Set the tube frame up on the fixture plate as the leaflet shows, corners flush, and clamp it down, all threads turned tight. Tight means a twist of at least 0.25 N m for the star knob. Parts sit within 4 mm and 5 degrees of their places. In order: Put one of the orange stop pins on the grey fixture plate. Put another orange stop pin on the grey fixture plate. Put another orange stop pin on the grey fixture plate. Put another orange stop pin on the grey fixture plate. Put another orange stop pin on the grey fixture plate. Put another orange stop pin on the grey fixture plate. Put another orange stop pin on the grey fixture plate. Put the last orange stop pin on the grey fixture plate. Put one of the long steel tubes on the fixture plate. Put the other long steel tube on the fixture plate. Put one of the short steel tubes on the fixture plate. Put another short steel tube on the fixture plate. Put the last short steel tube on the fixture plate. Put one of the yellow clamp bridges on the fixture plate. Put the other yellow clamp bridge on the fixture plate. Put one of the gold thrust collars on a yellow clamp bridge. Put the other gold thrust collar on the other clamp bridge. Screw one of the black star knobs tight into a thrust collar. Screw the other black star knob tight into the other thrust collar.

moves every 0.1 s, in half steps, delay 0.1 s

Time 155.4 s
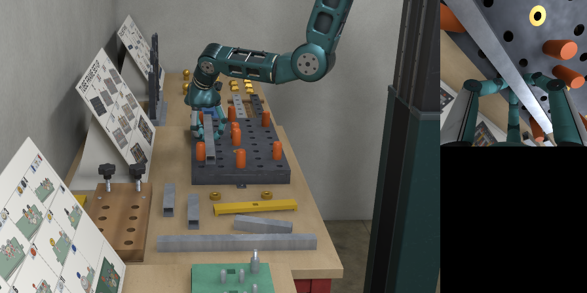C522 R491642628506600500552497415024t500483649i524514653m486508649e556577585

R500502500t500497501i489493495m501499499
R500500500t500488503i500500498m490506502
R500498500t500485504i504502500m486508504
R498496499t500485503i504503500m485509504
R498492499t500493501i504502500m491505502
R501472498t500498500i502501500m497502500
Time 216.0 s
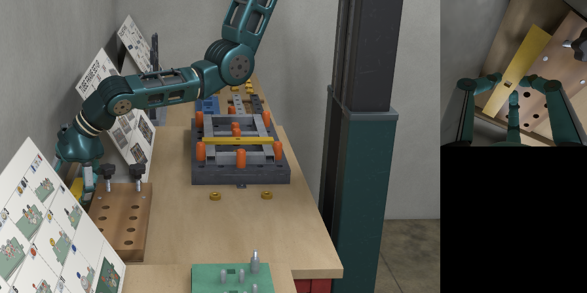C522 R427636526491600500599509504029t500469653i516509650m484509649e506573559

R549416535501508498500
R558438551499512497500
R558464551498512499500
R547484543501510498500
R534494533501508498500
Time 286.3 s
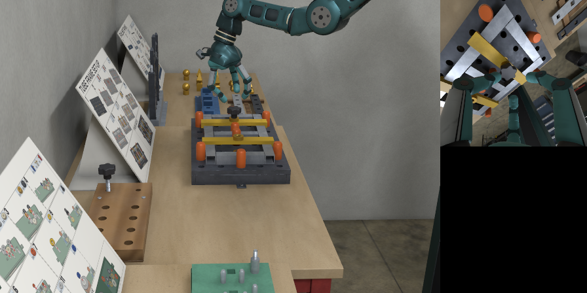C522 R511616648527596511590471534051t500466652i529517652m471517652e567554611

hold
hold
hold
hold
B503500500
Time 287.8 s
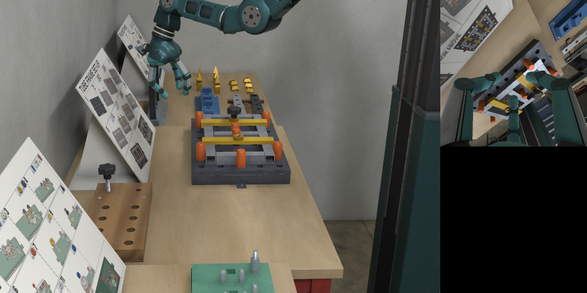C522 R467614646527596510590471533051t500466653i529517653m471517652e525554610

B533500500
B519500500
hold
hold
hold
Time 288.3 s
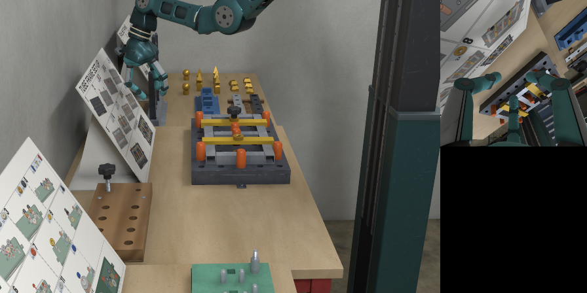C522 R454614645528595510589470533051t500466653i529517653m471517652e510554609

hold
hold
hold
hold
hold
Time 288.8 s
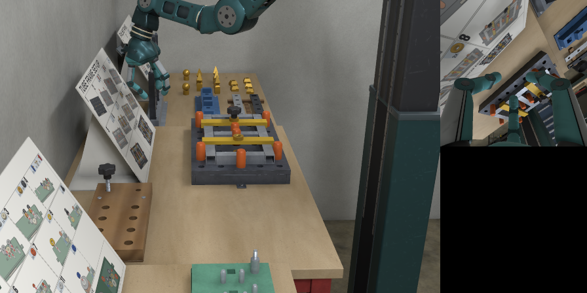C522 R455614645528596510590471533051t500466653i529517653m471517652e511554609

hold
R503484486496482500500
R500472472492462502500
R498476458493444508500
R501488453498434515500
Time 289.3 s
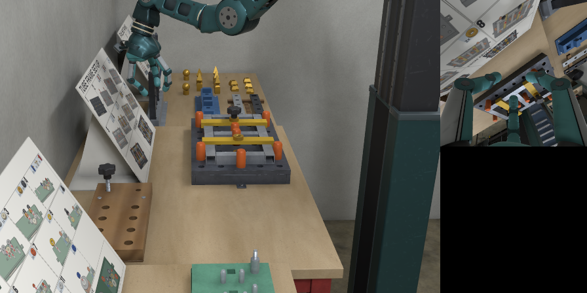C522 R455610642524596512583473549051t500466653i529517653m471517652e511555609

R506496448508430527500
R506498448516430537500
R508502445526426540500
R505502441535420540500
R503504437540414534500
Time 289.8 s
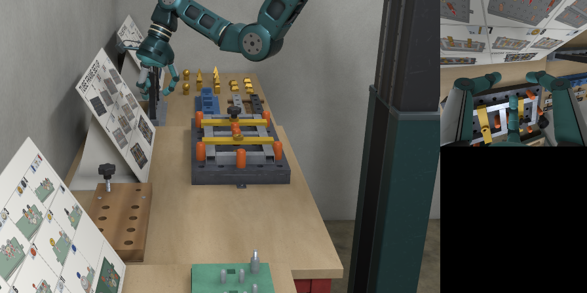C522 R455609630489596527548481586051t500466653i529517653m471517652e525568598

R500502438544412527500
R497502436547412515500
R495502435549412507500
R493502434552414497500
R493502434555414492500
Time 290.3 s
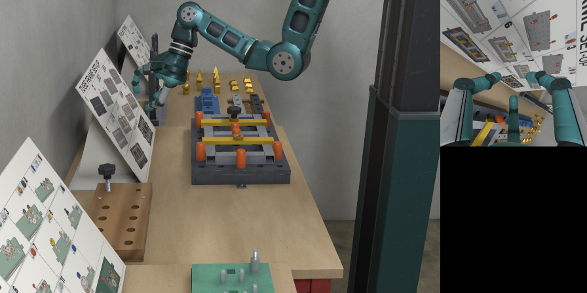C522 R454609612442574533476446580051t500466653i529517653m471517652e541576585

R492500433555416487500
R492500433556416486500
R489500434556418486500
R489500434558418487500
R487500433560418488500
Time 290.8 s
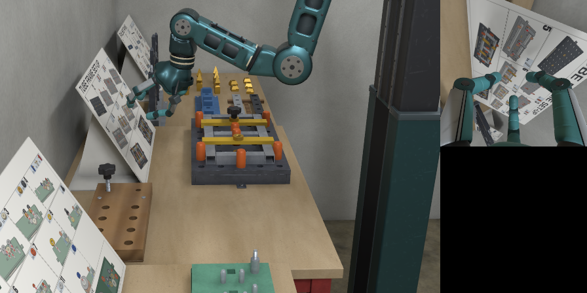C522 R451609596430568521434427517051t500466653i529517653m471517652e543577579

R486500435561418486500
R484500434560420483500
R482498435557420479500
R481498436555418476500
R480498438552418469500
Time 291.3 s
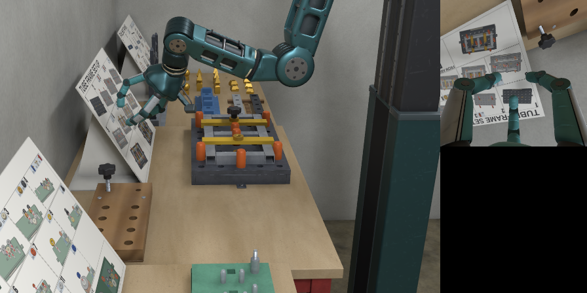C522 R447609577432573504448455427051t500466653i529517653m471517652e541576574

R480498441548420463500
R479498443543420456500
R478498446537422447500
R477498448531422441500
R477498448525420443500
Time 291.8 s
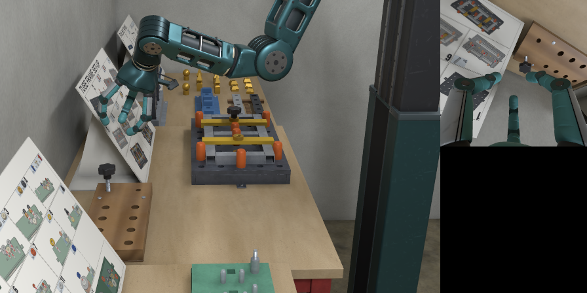C522 R443609562466594497506499400051t500466653i529517653m471517652e527571566

R478500446520416452500
R478508444514412467500
R479518447507416479500
R482538471502438492500
R481556501498462499500
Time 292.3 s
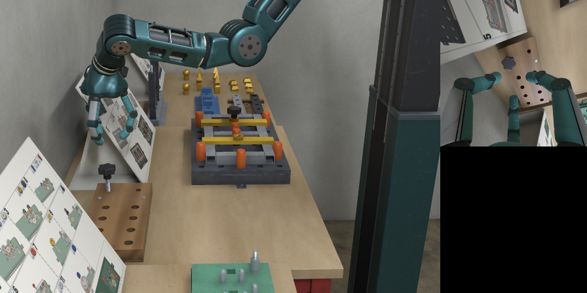C522 R438612548500600501573500431051t500466653i529517653m471517652e512561559

R483560530499484502500
R482548540
R488526530499500502500
R496508511
hold
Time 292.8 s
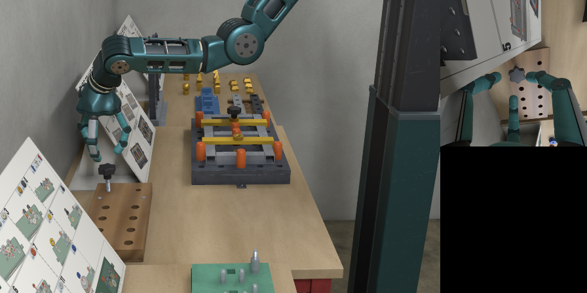C522 R434623554500600500580500440051t500466653i529517653m471517652e511561562

hold
R508520498
R515540497500502500500
R514552499
R504546500
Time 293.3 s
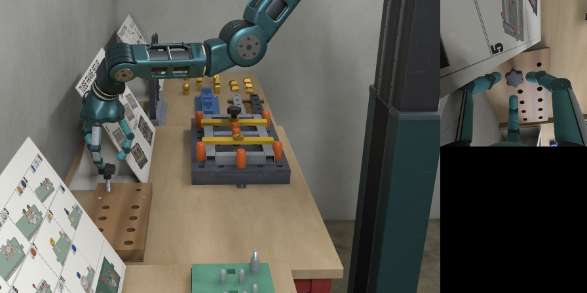C522 R436628554500600500579500439051t500466653i529517653m471517652e512562562

R502528501
R500510500
hold
hold
Rt500503500i497498500m502499501
R500500500t500509500i492495500m506496501
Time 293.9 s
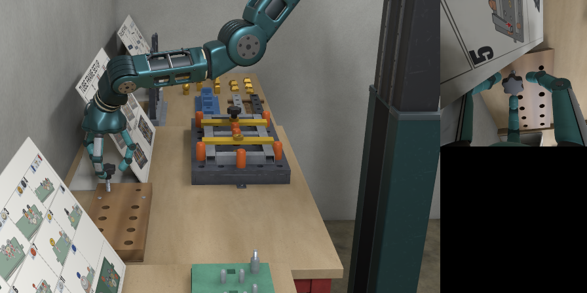C522 R436633554500600500579500439051t500466653i529517653m471517652e512562562

Rt500513500i489494500m510494501
Rt500511500i490494500m511494500
R500496500t500505498i492496497m508495497
R500492500t500511494i484491491m516491491
R500474500t500518490i476486485m524486485
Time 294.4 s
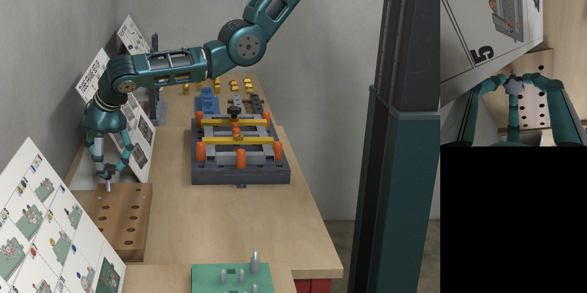C522 R436633554500600500579500439035t500475653i522513654m477513654e512562562

R501454498m524486486
R507444483t500519491i476486486m524486486
R514442467t500520491i474485485m526485485
R517434461500498500500
R516430468501494498500
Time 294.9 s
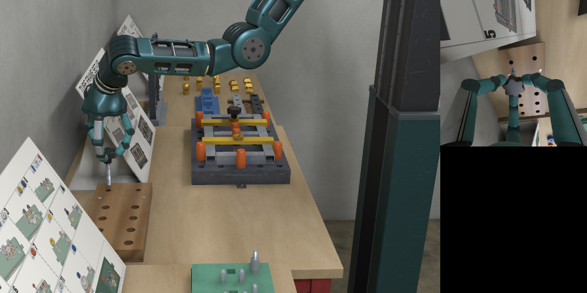C522 R438620549499600500579500439033t500476652i521512652m478513652e514563561

R508440486501482498500
R503460504500470500500
R501482519500458500500
R500494525500450500500
R497498530500454500500
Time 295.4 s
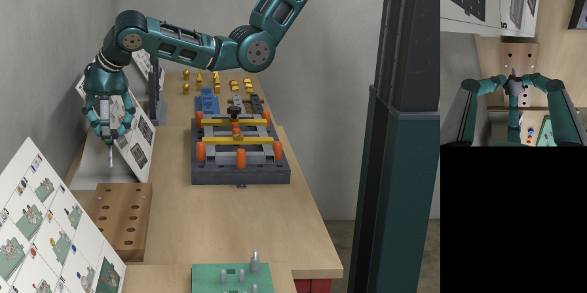C522 R440609548500600500592501461033t500476652i521512652m478513652e517565561

R493500533500466500500
R486500541500482500500
R483500548
R486500533
hold
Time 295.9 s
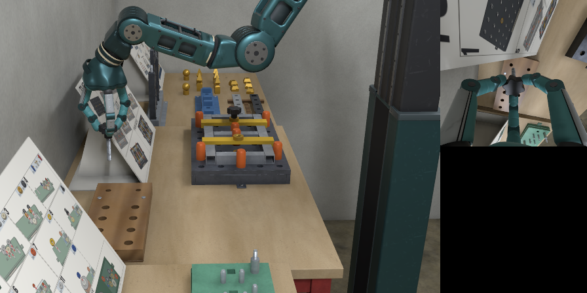C522 R437609558500600500598500480033t500476652i521512652m478513652e518566567

hold
hold
hold
hold
R499500502 B497500500
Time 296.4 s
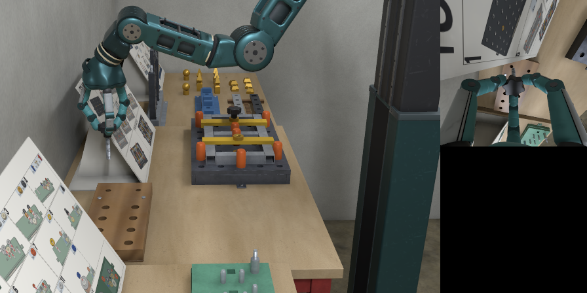C522 R436609559500600500598500480033t500476652i521512652m478513652e517566568

B489500500
B477500500
B465500500
B454500500
B445500500
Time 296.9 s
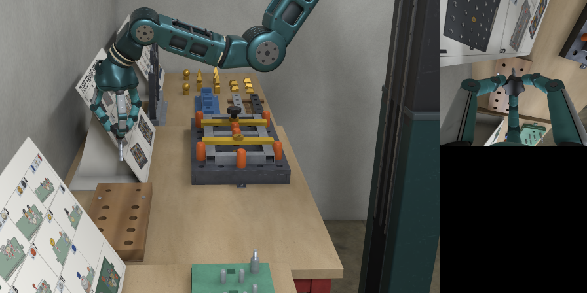C522 R446610559500600500598500480033t500476652i521512652m478513652e525566568

B438500500
B434500500
B432500500
B432500500
B435500500
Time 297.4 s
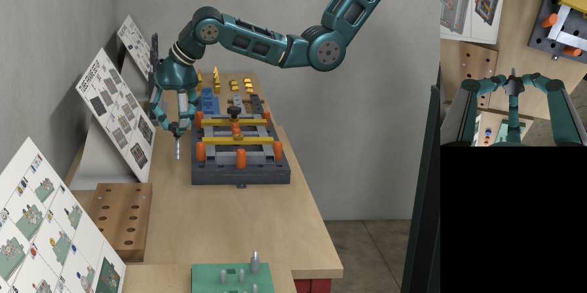C522 R480609561500600500598500480033t500476652i521512652m478513652e557566569

B440500500
B447500500
B456500500
B467500500
B479500500
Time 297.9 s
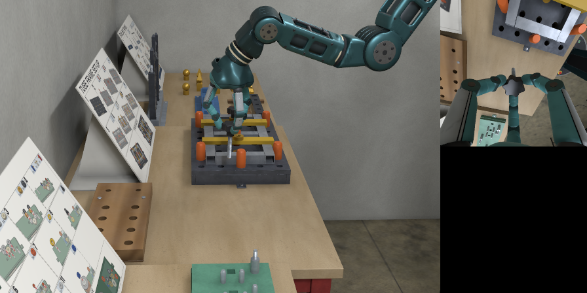C522 R509609562499600500598501480033t500476652i521512652m478513652e587566571

hold
hold
hold
hold
hold
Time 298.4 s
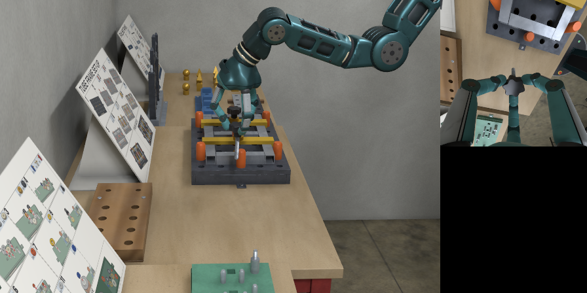C522 R511610562500600500598500480033t500476652i521512652m478513652e592566571

hold
R505482519500504500500
R503472540500510500500
R500476557500512500500
R502488565500514500500
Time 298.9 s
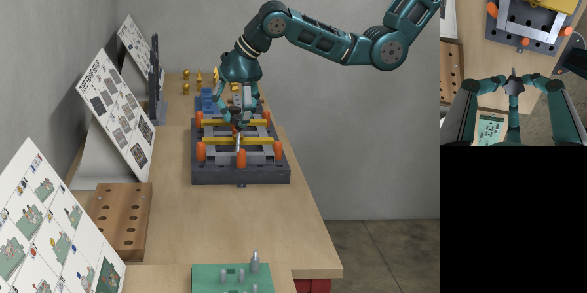C522 R512606567499600500597501476033t500476652i521512652m478513652e592566572

R505496569500516500500
R505498574500518500500
R506500591500520500500
R506500611500524500500
R506504620501526498500
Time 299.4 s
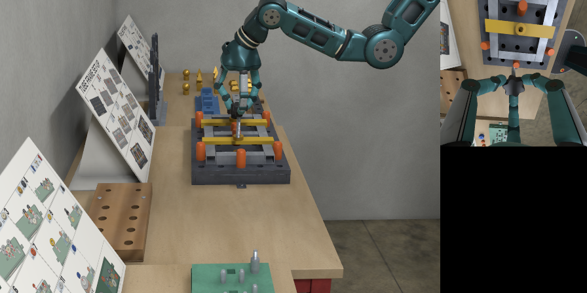C522 R513605588499600500592501461033t500476652i521512652m478513652e592567579

R506510616501526498500
R505526585500520500500
R503534552502512501500
R502526522502506501500i475484484
hold
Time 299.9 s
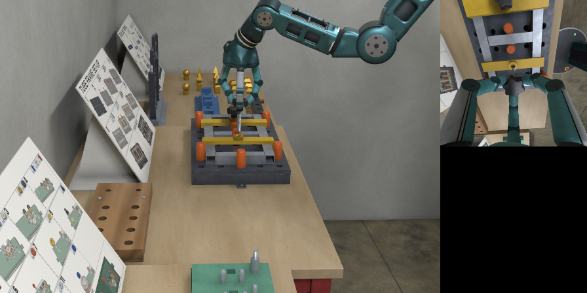C522 R514610610500600500584500445033t500476652i521512652m478513652e592566588

hold
hold
hold
hold
R499512502498500499500
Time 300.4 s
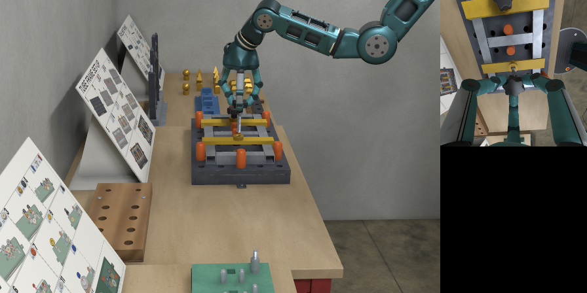C522 R514611611500600500584500445033t500476652i521512652m478513652e592566588

R498522503497500498500
R495528504
R496526503
R499516502
R502506501
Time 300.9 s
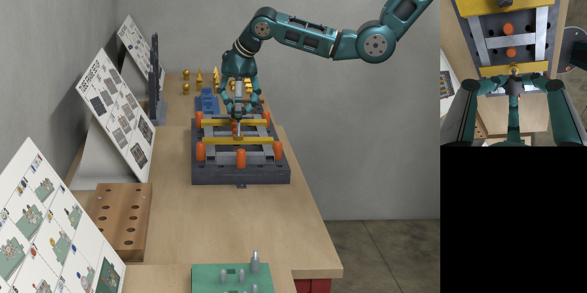C522 R513617611501600499584499445033t500476652i521512652m478513652e592566589

hold
Ri475484485
Ri475484485
Ri475484485
R498500499i475484485
Ri475484485
R498498499i475484485
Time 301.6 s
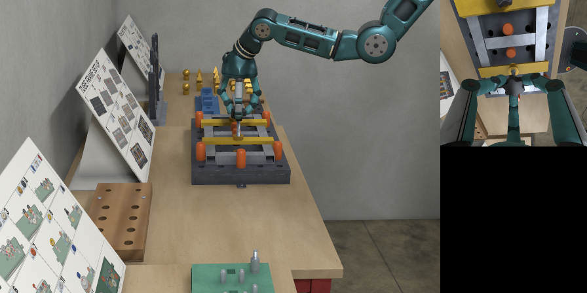C522 R513617611501600499584499445033t500476652i521512652m478513652e592566589

Ri475484485
Ri475484485
Ri475484485
R500512500i475484485
R501532498i475484485
R502546497i475484485
R499544497i475484485
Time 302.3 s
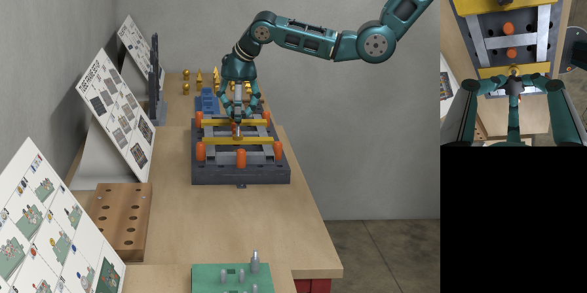C522 R513620611501600499583499445033t500476652i521512652m478513652e592566589

R500530500i475484485
R500514500i475484485m525485485
Ri475484485
Ri475484485
Ri475484485
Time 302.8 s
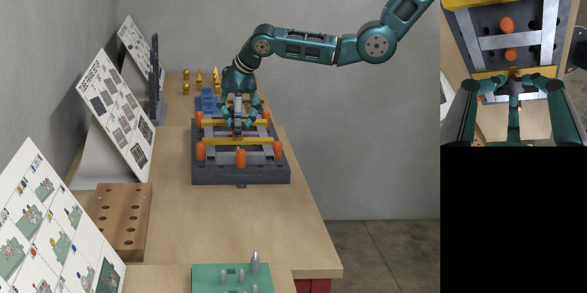C522 R513626611500600499584499445033t500476652i521512652m478513652e592566589

Ri475484485
R499500502500506500500t500518491i477485486m524486486
R499502502497546496500t500516493i479486488m522487488
R499502502495588493500t500514494i482487490m519488490
R499500502487614490500t500511495i485489492m515491492
R498500503480620491500i485489492m516490492
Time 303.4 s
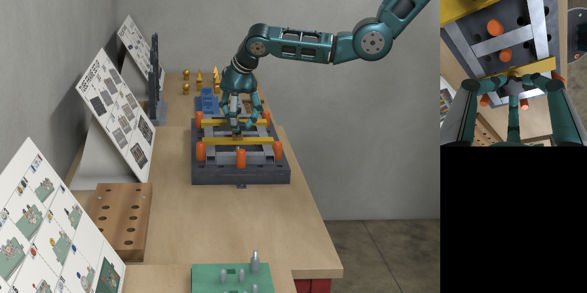C522 R513626611502600496563496422033t500476652i521512652m478513652e588563588

R500500504476622493500i485489492m515491492
R501498503475622500500i483488491m517490491
R502498501476624505500t500510497i483488491m517490492
R503498499479622509500t500509497i483488491
R502498497486622508500i483488491
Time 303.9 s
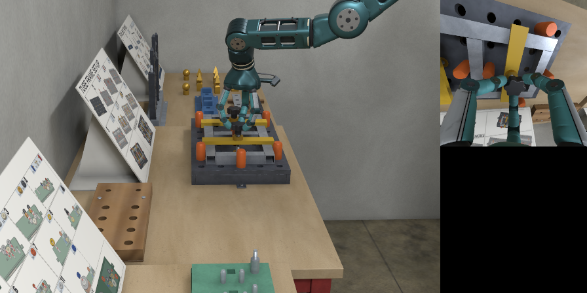C522 R514626611490597479462477411033t500478650i523513653m478513652e575552593

R498498495493622505500t500508498i482488490m516491492
R497498494496624503500i482488490
R496498495498622503500t500507498i482488490
R494498494498622503500i481488489m516492492
R493498496498622503500i482488490m516492492
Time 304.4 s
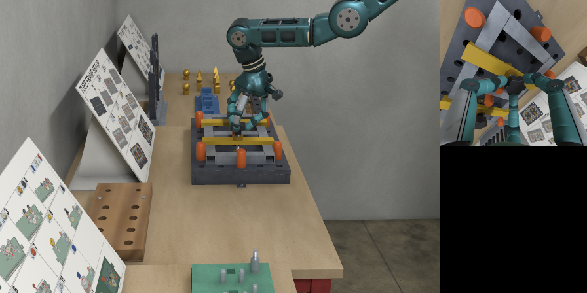C522 R514626610472596499404472493033t500478650i523513653m478513652e576552594

R492498498497624505500i481488490m516492492
R491498500499624506500i481488490m517492492
R490498501500624504500i481488489m517493492
R491498504500624504500t500507499i481488489m516493492
R491500504500624504500i481488489m517493492
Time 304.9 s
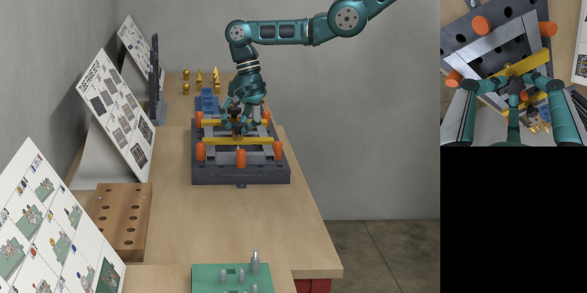C522 R514626609487596525449471581033t500478650i523513653m478513652e575551594

R492500507502624505500i481488489m517493492
R493500508502624505500i481488489m517493492
R495500509503624504500i481488489m517494492
R497500510503624502500i481488489m517494492
R499500511503622502500i481488489m517494492
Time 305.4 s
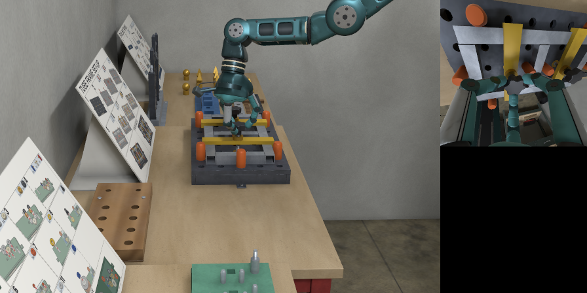C522 R513626609516596524549471582033t500477651i523513653m478513652e575551595

R501500510503624502500i481488489m517494492
R501500510504618500500i481488489m517494492
R503500506504578500500i481488489m517494492
R503500504503532499500i481488489m517494492
R503500502503506499500i481488489m517494492
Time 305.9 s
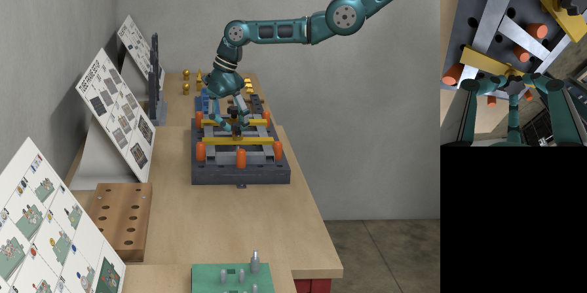C522 R512626610529596500596471505033t500477651i522513653m478513652e575551595

Ri481488489m517494492
Ri481488489m517494492
Rt500506499i484490492m514495494
R503500502501496498500t500502499i494496497m506498498
R503500502501492498500t500499500i501500500m499500500
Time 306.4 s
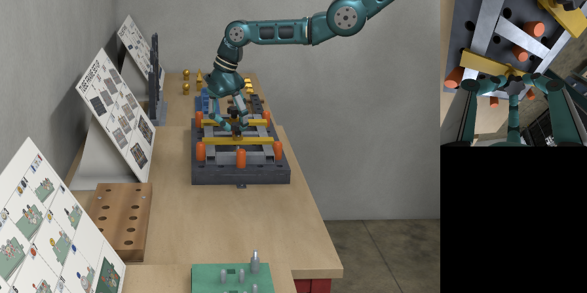C522 R512626610529596500596471502034t500477651i522513653m478513653e575551595

R504500500501482498500t500499500i501501500
R503500499500470500500t500498500i502501500m499501500
R504500497500438500500t500498500i502501500m498501500
R504502497500402500500t500496500i505503500m496502500
R505502496500382500500t500495500i504502499m496502499
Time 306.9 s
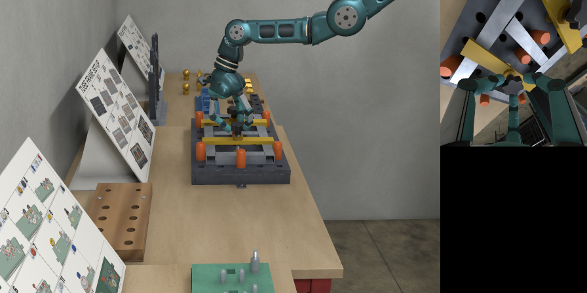C522 R513626611528596510590471533041t500472651i525514653m475515653e575551595

R505502496500380500500t500495501
R505500496500380500500t500496501m499501500
R501498498500378500500t500498501
R503498499498378499500t500501500
R502498501498380499500
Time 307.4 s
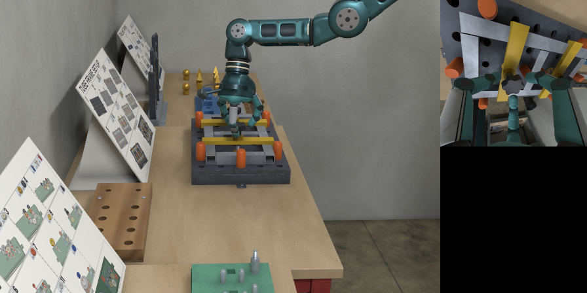C522 R513626610507595529523470593050t500466653i528516652m471517653e576552594

R503500502500380500500
R503500502500380500500
R503500502500380500500
R501498503500380500500
R501500503500380500500
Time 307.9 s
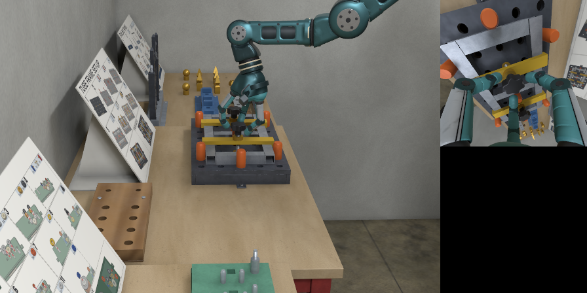C522 R514626610476595517423470556049t500467652i528516652m472516653e577553595

R500500504501380498500
R498500503501380498500
R496500503500378500500
R497500501500378500500
R499500502500380500500
